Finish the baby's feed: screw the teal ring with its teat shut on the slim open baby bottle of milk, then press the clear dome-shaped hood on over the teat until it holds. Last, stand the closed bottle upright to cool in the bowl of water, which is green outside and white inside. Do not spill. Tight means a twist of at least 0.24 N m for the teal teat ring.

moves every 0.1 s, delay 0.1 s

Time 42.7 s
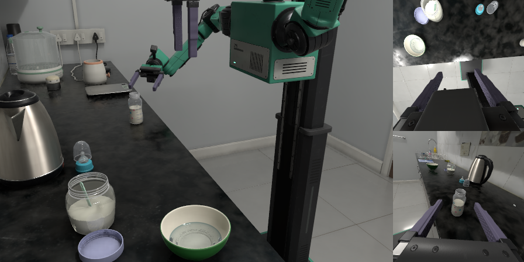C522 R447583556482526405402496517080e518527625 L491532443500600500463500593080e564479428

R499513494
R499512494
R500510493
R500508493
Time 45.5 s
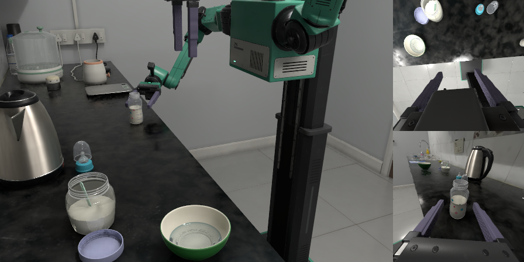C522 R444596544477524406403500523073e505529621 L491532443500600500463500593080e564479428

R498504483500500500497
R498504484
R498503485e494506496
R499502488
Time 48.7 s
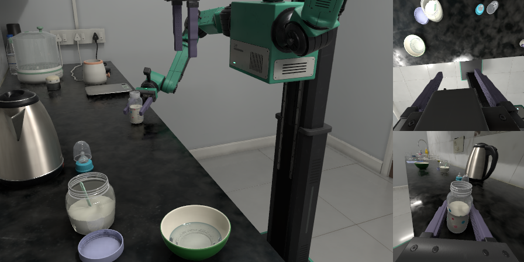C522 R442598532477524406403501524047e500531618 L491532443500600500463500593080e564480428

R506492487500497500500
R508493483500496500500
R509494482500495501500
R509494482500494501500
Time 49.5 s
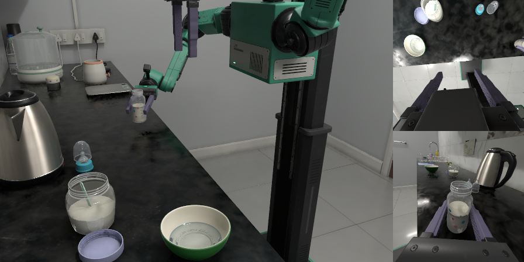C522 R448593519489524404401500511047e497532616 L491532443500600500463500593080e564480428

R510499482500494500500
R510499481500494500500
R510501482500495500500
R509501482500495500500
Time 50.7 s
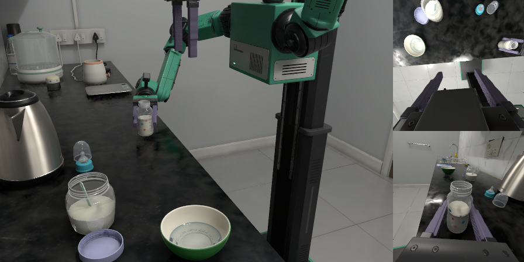C522 R458596497511524403401500489047e485539605 L491532443500600500463500593080e564480428

R503504498
hold
hold
hold
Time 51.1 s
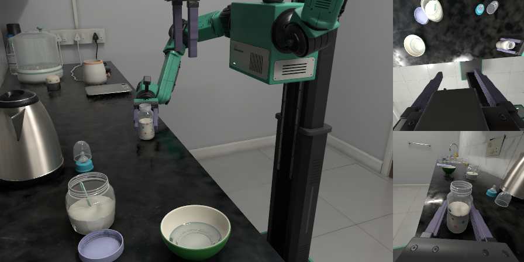C522 R458598496511523403401500489047e485540604 L491532443500600500463500593080e564480428

hold
R501500501
hold
R502500500
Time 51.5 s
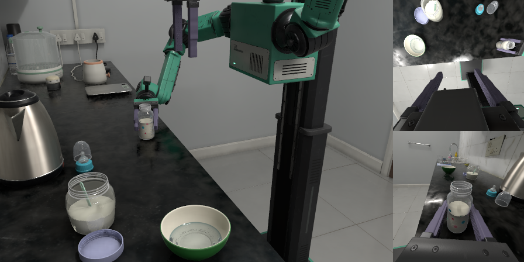C522 R458598496511524403401500489047e485540604 L491532443500600500463500593080e564480428

R502500500
R502500500
R501500500
R501500500
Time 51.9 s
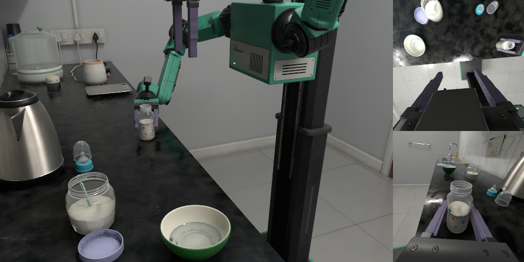C522 R459599496511524403401500489047e485540604 L491532443500600500463500593080e564480428

R501500500
hold
R500500500
hold
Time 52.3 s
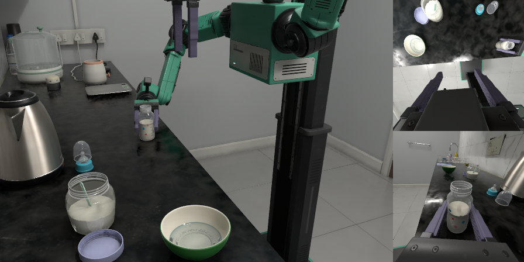C522 R459599496511524403401500489047e485540603 L491532443500600500463500593080e564480428

R501500500
hold
R501499500
hold
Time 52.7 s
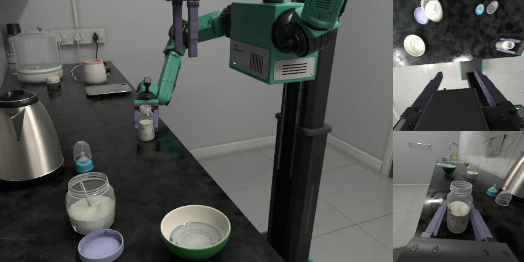C522 R458599496511524403401500489047e484540603 L491532443500600500463500593080e564480428

hold
hold
hold
hold
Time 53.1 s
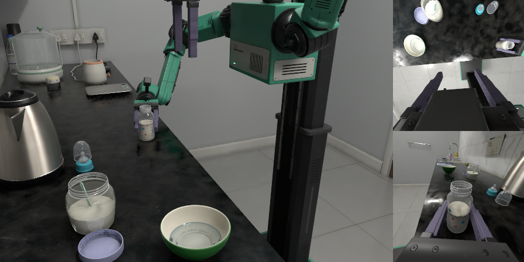C522 R458599496511524403401500489047e485540603 L491532443500600500463500593080e564480428

hold
L501499499
L501498496500499501500
L502498491500498502500
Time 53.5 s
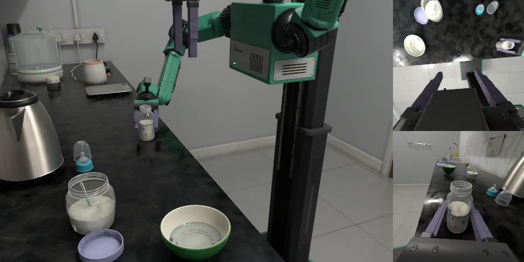C522 R458599496511524403401500489047e485540603 L491532442500600500463500593080e564480428

L503496485501496504500e510502497
L503495478501494505500
L504495473502493507500e517505496
L506495468502493508500e520506496
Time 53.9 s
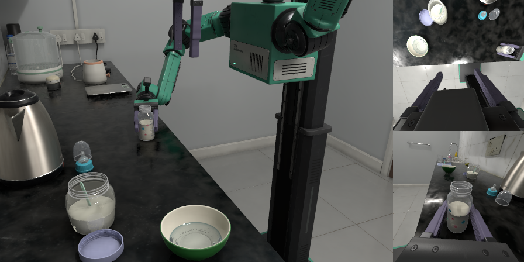C522 R458599496511524403401500489047e485540603 L491531436495600501458497591080e568481426

L508495464502492509500e522509494
L509498462503491509500e523513492
L510501461505491510500e524517492
L511505460505492511500e524520491
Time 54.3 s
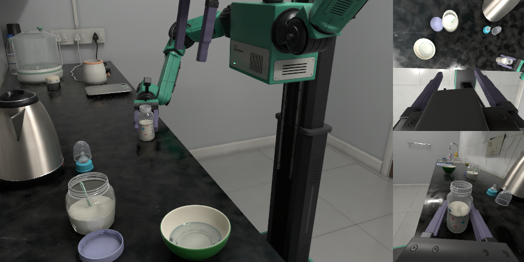C522 R458599496511524403401500489047e485540603 L494529421482598504448486584080e578486424

L511510462505493511500e523524490
L508516466506494511500e519528490
L504521471507496511500
L499526478507498510500
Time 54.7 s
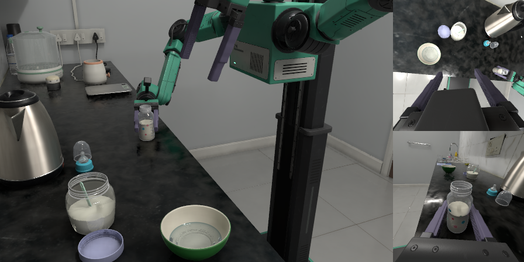C522 R459599496511524403401500489047e484540603 L498534405464593511443469576080e588497419

L492530486507500510500e504535489
L485533495507503510500e498537488
L477533505506506509500e491537488
L469532515504509508500
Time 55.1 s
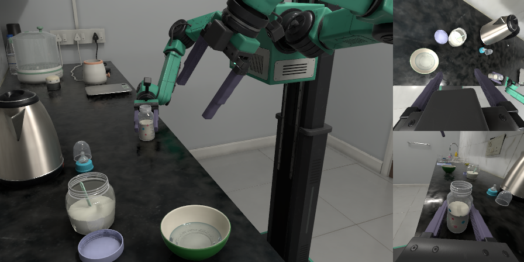C522 R459599496511524403401500489047e484540603 L495547398450584522450452572080e591513414

L464530524502511508500
L460526531500513508500e474526492
R501499501e500501500 L458520537497515507500e469520494
L459516542495516507500e466512495
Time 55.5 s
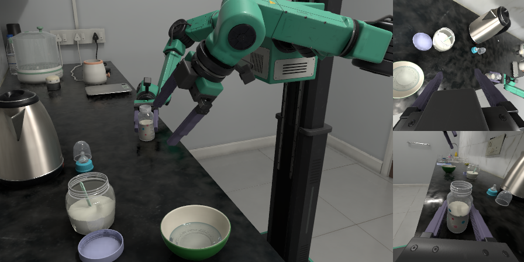C522 R458599496511524403401500489047e484540603 L479560407446577534469444577080e581526410

L458512547492518507500e462506496
L461508546490518506500e462498499
L468506541488517505500e465494501
L473505538487516505500e468490503
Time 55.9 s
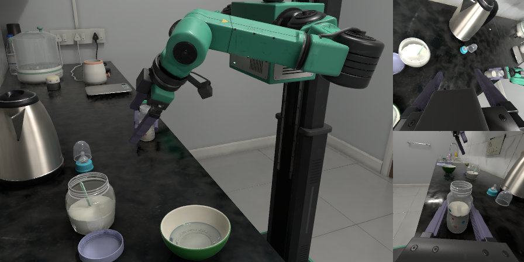C522 R459599496511524403401500489047e485540603 L461566425449576540495450587080e566529409

Re500503502 L478504533486515505500e471488504
L481503527485514505500e473484505
Re500503502 L484501520485513504500e477484506
L487501516486511503500e480482507
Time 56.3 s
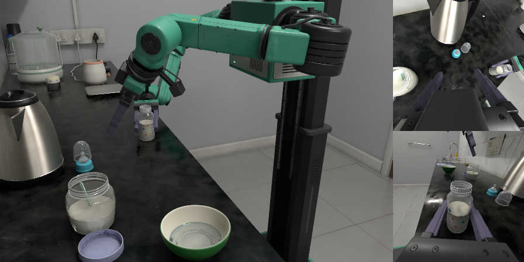C522 R459599496511524403401500489047e485540603 L450568439453581535519470594080e553523410

L490501511487509503500e484484507
L492499507488508503500e487484507
L495499504490507502500
L496499502492505501500e492490505
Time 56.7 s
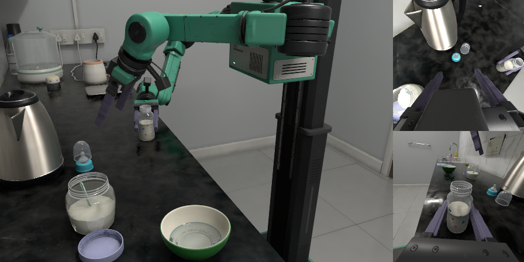C522 R459599496511524403401500489047e485540603 L445569444454585526534490594080e546516413

L498499501494503501500
L499499500496502501500
hold
hold
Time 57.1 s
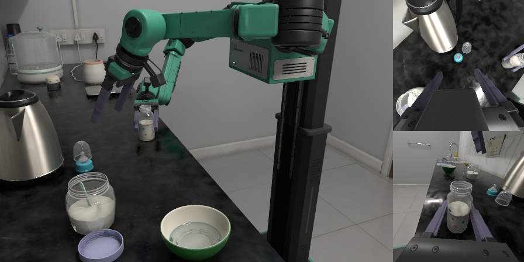C522 R459599496511524403401500489047e485540603 L443569445454587520539499592080e543513415

hold
hold
L502499501
L503498501
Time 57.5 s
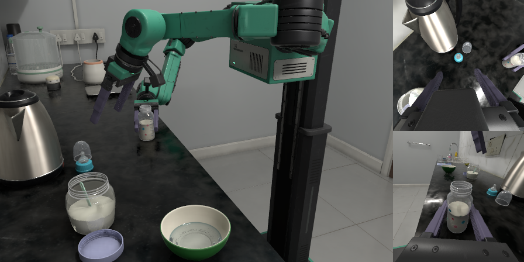C522 R459599496511524403401500489047e485540603 L443569445454587520540500592080e543513415

hold
hold
hold
L499502501
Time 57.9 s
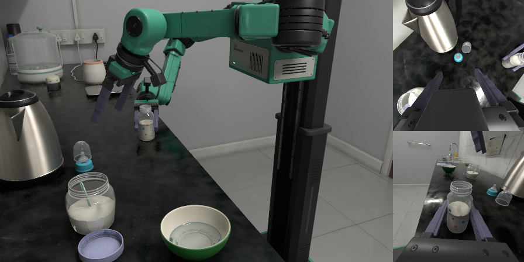C522 R459599496511524403401500489047e485540603 L444569445454587520540500592080e544513414

L497505502500500500496
L494510504e491500504
L492515504499500500493
L490519505
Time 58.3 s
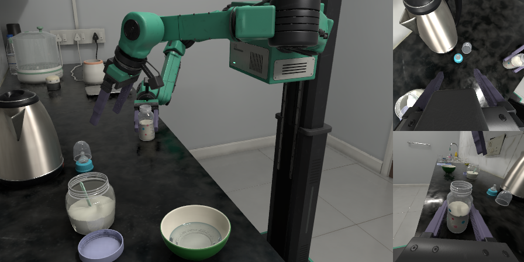C522 R459599496511524403401500489047e485540603 L442571446455587520540499592076e542513415

L489521505500500501497
L488522505
L489522505500500501497
L489521506
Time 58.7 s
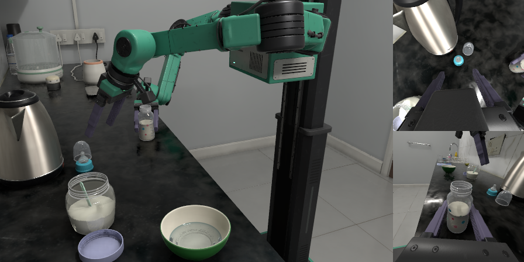C522 R459599496511524403401500489047e485540603 L436580448454587520540500592070e536516418

L489521507500500500497
L489521507e484507511
L489521507500500501497
L490519506
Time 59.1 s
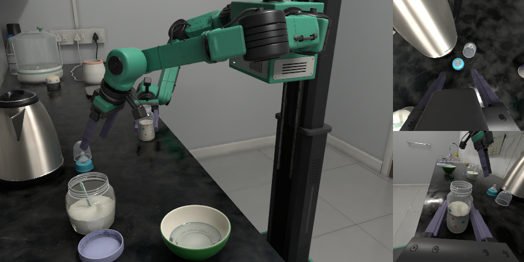C522 R459599496511524403401500489047e485540603 L431590450455587520540499592064e529520422

L492517504
L494512503
L496508502
hold
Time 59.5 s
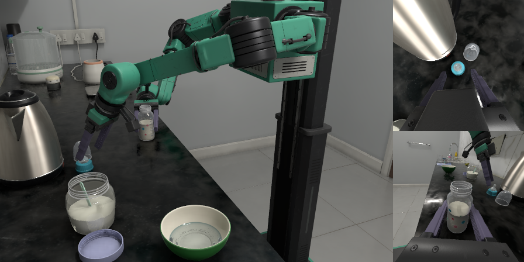C522 R458599496511524403401500489047e484540603 L427598453454587520540500592061e525524425

L501500500499499501503
hold
L502499500500500500500
L501498500500500500496
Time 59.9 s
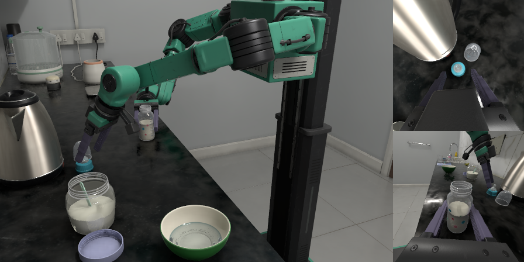C522 R459599496511524403401500489047e484540603 L426599453454587519539501592064e524525426

L501499500500500500500
hold
hold
hold
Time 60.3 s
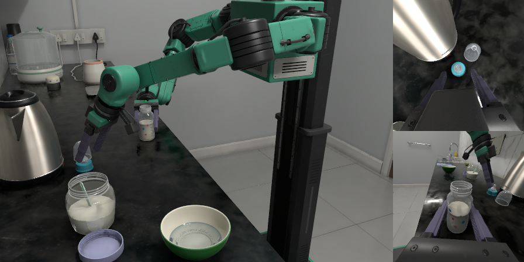C522 R459599496511524403401500489047e484540603 L426599453454587519539501592060e524525426

L501500500
L500502501
L499503501
L499504501
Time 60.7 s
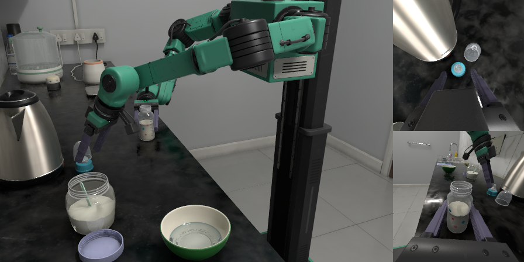C522 R459599496511524403401500489047e484540603 L426600453454587519540500592060e524525426

L499504501
L499504501
L499504501
L499504501
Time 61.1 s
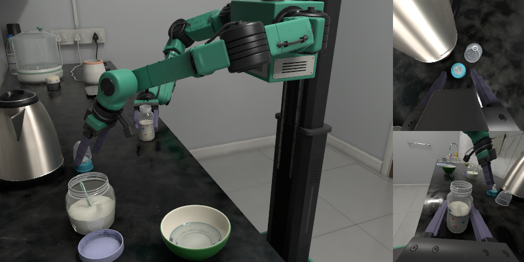C522 R459599496511524403401500489047e484540603 L425602453454587519539500592060e523527428

L499504501
L499504501
L499504501
L499504501
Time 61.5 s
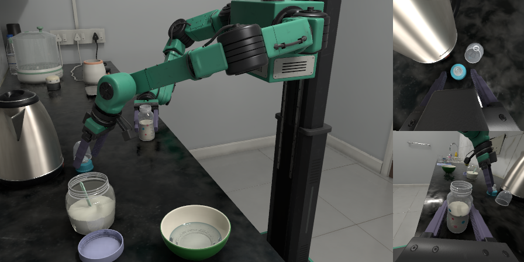C522 R459599496511524403401500489047e484540603 L424604454454587519539500592060e521528429

L498504501
L498504501
L499504501
L499503502
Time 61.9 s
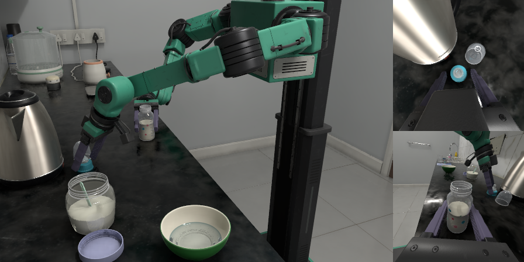C522 R459599496511524403401500489047e484540603 L422606454454587519539500592060e520530431

L499502501
hold
hold
L501499500500500500497
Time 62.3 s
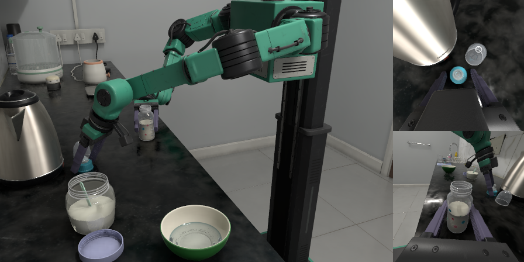C522 R459599496511524403401500489047e484540603 L421608454454587519539500592060e519531432

L501499500500500500497
L501499500500500500497
hold
L502499500500500500497
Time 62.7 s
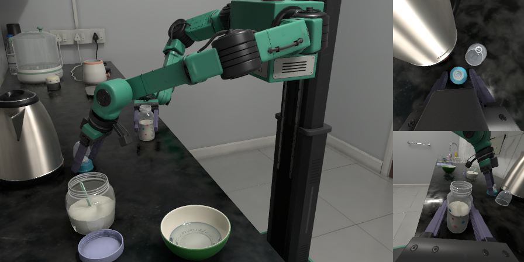C522 R459599496511524403401500489047e484540603 L421608454454587519540500592054e519531432

hold
L502499500500500500497
hold
L501499500500500500497
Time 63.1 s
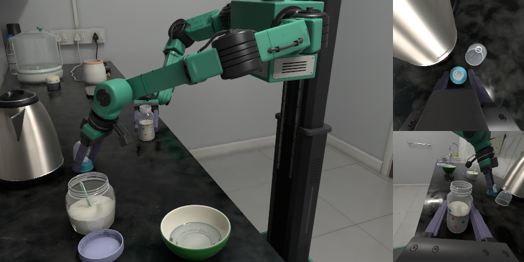C522 R459599496511524403401500489047e484540603 L421608454454587519540500592048e519531432

hold
L502499500500500501497
hold
L502499500500500500497
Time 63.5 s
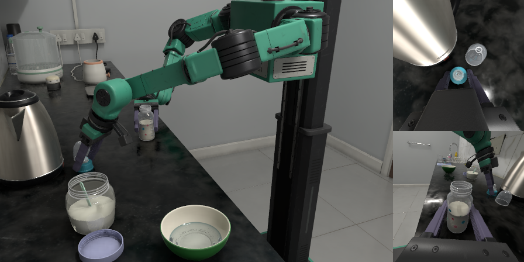C522 R459599496511524403401500489047e484540603 L421608455454587519540501592042e519531432

hold
L501500500500500500497
hold
L501500500500500500497
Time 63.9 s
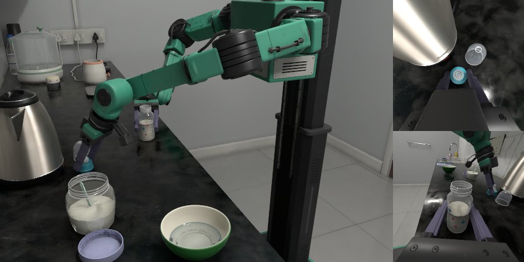C522 R459599496511524403401500489047e484540603 L421607454454587520540500592041e519531432

L501500500500500500497
L501500500500500500497
L501500500500500500497
L501500500500500500497
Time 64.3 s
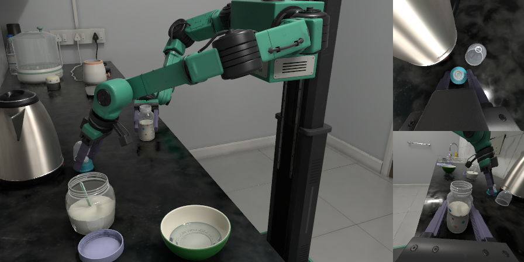C522 R459599496511524403401500489047e484540603 L421607454454587520540500592040e519531432

L501500500500500500497
L501498500500500500497
L502495500500500500497
L503489500
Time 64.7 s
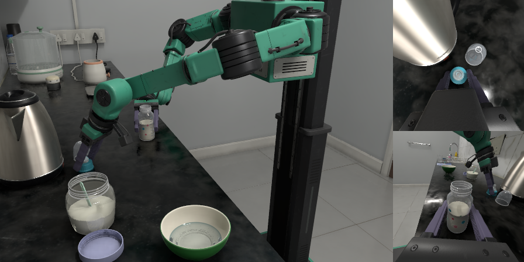C522 R459599496511524403401500489047e484540603 L421607454454587520540500592040e519531432

L504485500
L505480502
L507476504e504485494
L509473507
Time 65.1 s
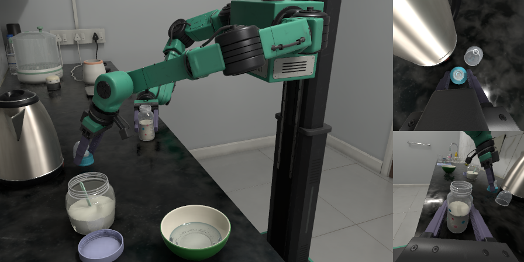C522 R459599496511524403401500489047e484540603 L422602455454587520540500592041e521528430

L512473512500500500500
L514474515
L516476518
L517477519
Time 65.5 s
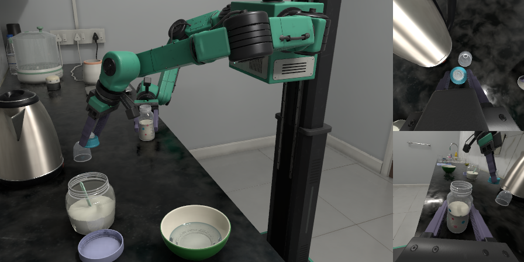C522 R459599496511524403401500489047e485540603 L427590459454586519539501592041e524521426

L517478521
L518479523
L518480524
L517482525e501488501
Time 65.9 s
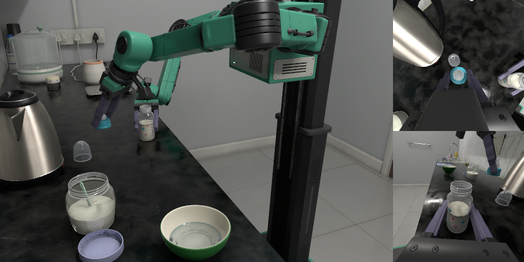C522 R459599496511524403401500489047e485540603 L434581469454586519539501592041e528516424

L515485526
L516488526
L518490527
L519492528
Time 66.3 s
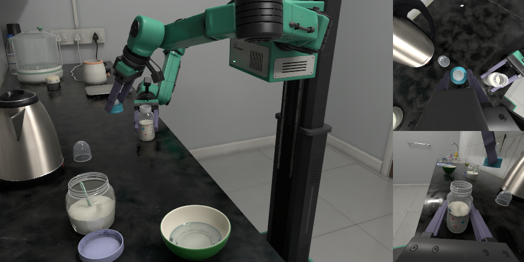C522 R459599496511523403401500489047e484540603 L440575480454586519539500592040e528511424

L518493529
L518496530e493493509
L518500529
L518505525500500500497
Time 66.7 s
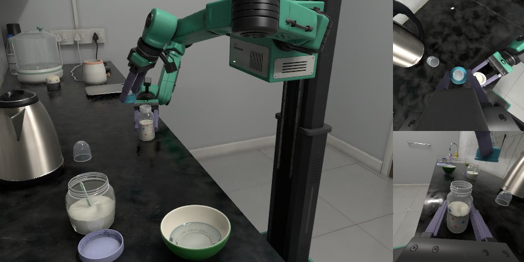C522 R459599496511524403401500489047e484540603 L448572492454587519539500592040e526509427

L518508521500500500497
L515509517501501500497
L512508512
L509506508
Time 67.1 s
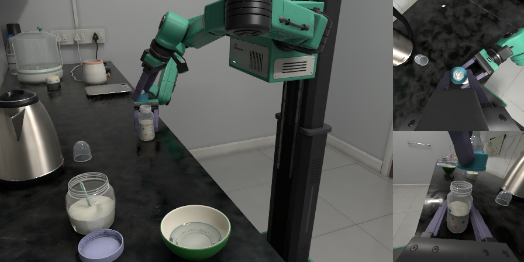C522 R459599496511524403401500489047e484540603 L454575502454587520540500592040e523509429

L506504505500500500500
L503502502
L502501500
hold
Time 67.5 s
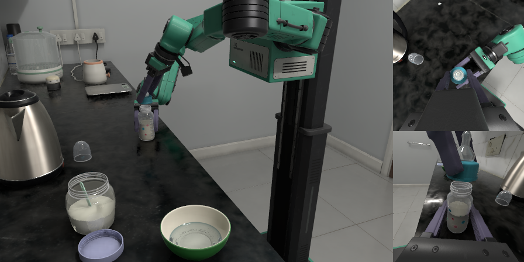C522 R458599496511524403401500489047e484540603 L457577505454587520540500592040e522510430

hold
hold
hold
hold
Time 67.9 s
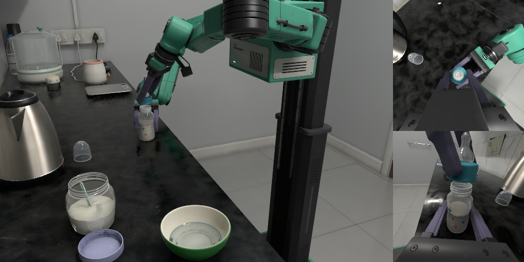C522 R459599496511524403401500489047e484540603 L457578505454587520540500592040e522511430

L501499499
hold
hold
hold
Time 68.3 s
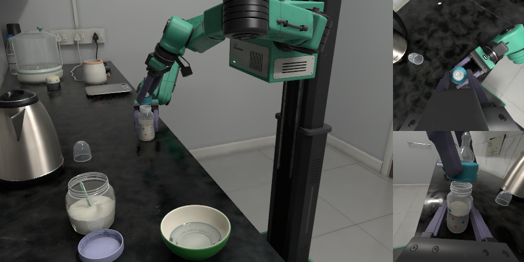C522 R459599496511524403401500489047e484540603 L457578504454587520540500592040e522511430

L501500499
L501501498
L501503498
L501503499
L501503499
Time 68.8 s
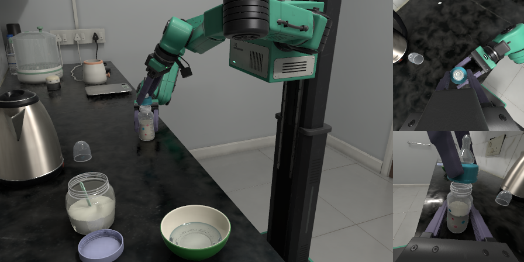C522 R459599496511524403401500489047e484540603 L456578504454587520540500592040e522511430

L502503499
L502502499
L502501500
L502501500
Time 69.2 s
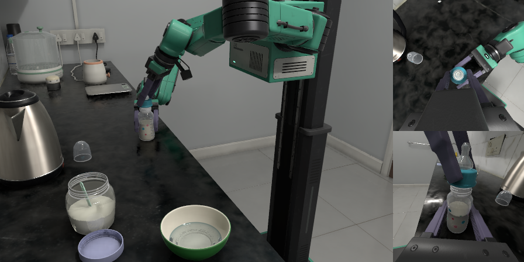C522 R459599496511524403401500489047e484540603 L456580504454587520540500592040e522512430

L502501499
L501501499
hold
L501500500
